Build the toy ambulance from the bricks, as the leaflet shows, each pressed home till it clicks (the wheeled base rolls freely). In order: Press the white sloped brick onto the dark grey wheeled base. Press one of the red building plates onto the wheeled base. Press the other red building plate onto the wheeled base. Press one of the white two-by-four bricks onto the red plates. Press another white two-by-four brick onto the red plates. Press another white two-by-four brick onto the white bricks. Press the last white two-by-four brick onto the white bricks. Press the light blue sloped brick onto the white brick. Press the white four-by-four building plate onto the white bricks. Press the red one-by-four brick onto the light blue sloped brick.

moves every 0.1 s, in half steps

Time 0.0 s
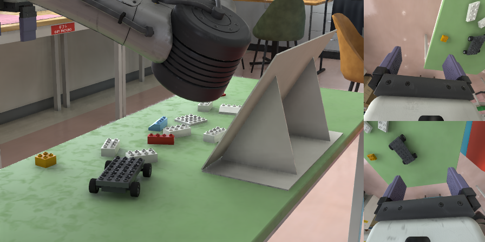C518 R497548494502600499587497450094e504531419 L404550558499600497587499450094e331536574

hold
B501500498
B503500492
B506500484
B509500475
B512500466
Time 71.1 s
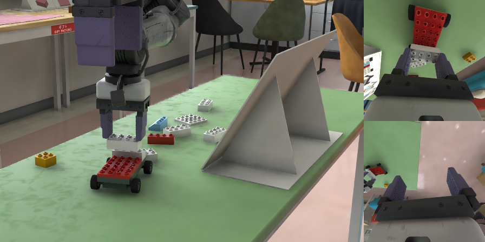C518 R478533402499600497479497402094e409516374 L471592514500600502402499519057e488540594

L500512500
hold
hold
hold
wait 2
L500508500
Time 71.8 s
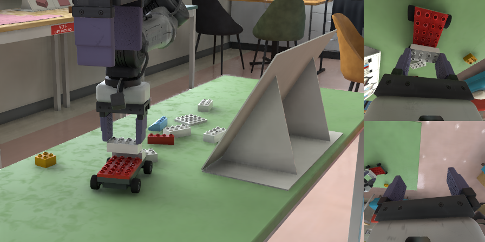C518 R478533402499600497479497402094e409516374 L471593514500600502402499520057e487540594

L500516500
L499516502
L500510504
L502508505
L502508505
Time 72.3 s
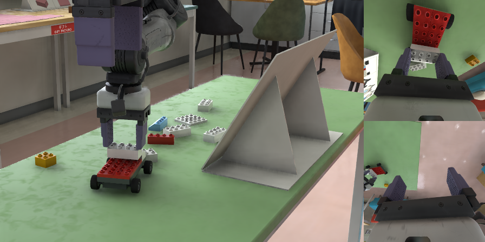C518 R478533402499600497479497402094e409516374 L471597515500600502402499520057e486541594

L502508505
L502508505
L500506504
L498504504
L499504502
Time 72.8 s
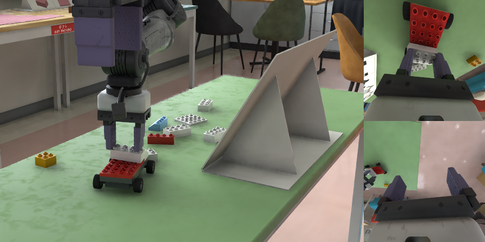C518 R478533402499600497479497402094e409516374 L471598516500600502402499520046e486541595

L497502501
L493502501
L493504501
L496508500
L499516497
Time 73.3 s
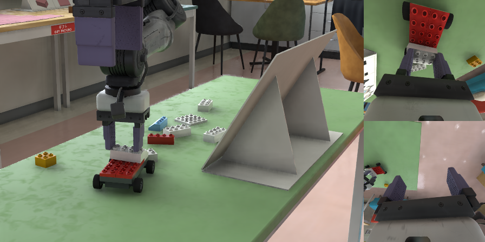C518 R478533402500600497479497402094e409516374 L471598516501600502402500520046e485541596

L499522497
L500526500
L501530503
L502536505
hold
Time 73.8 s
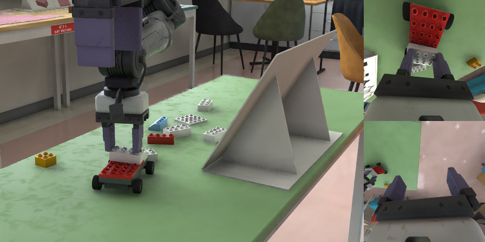C518 R478533402499600497479497402094e409516374 L471599515502600501402502520045e485542595

L501534507
L501526507
L503518508
L501512507
L500510504
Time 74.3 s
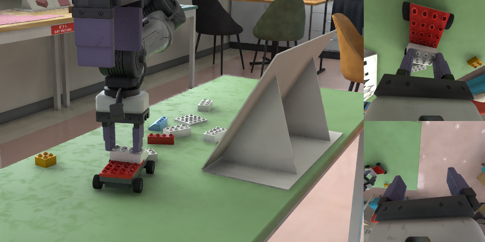C518 R478533402499600497479497402094e409516374 L471598516502600502402501520046e485542595

hold
hold
hold
hold
L498502499
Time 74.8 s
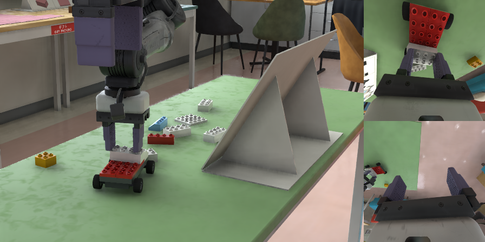C518 R478533402500600497479497402094e409516374 L471598516501600502402501520046e485542595

L496494498
L496488498
L500484500501500503493
L504490500
L508496497
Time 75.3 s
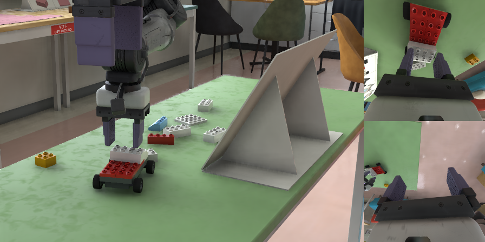C518 R478533402500600497479497402094e409516374 L471596515499600503402499520046e486541595

L508500497
L508502497
L505504498
L502508501
L497510501
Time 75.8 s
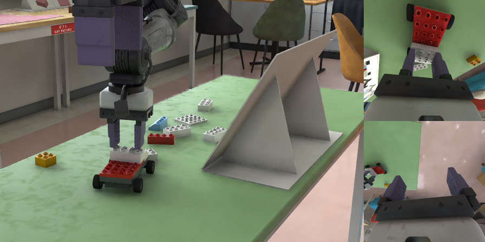C518 R478533402499600497479497402094e409516374 L472597515499600503402499520039e486541595

L497512501
L498514499
L500516500
L501522503
L503526503
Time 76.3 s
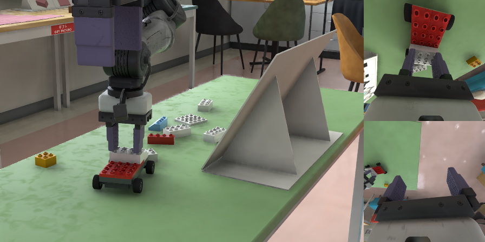C518 R478533402499600497479497402094e409516374 L471598515499600502402498520040e485541594

L505532504
L505536504
L505536504
hold
L504530506
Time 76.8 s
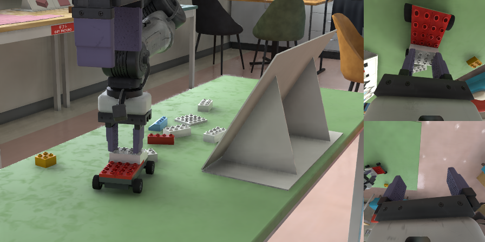C518 R478533402499600497479497402094e409516374 L471599514500600502402499520040e485542594

L502522505
L502514505
L502508505
L503506503
hold
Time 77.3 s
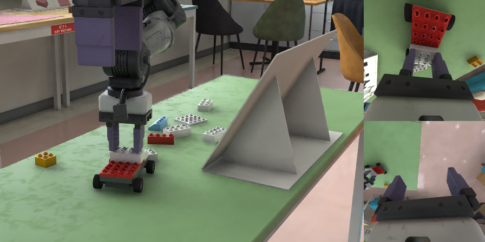C518 R478533402500600497479497402094e409516374 L472598515500600503402499520039e485542595

hold
hold
hold
hold
L501500503500500500500
L501492503500498500500
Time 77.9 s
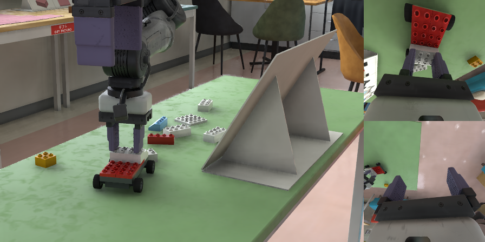C518 R478533402499600497479497402094e409516374 L472598515500600503402499520039e485541595

L505484513500488500500
L509482528500478500536e499488530
L513486550500464500500
L517490565500450500500
L517500574500442500500
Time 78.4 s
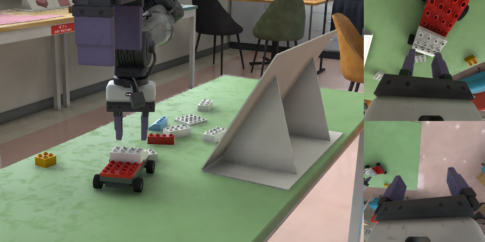C518 R478533402500600497479497402094e409516374 L474595525499600503400499494044e483539605

L521510571500444500500
L517522554500454500500
L514532537500468500500
L508538517500482500500
L506540505
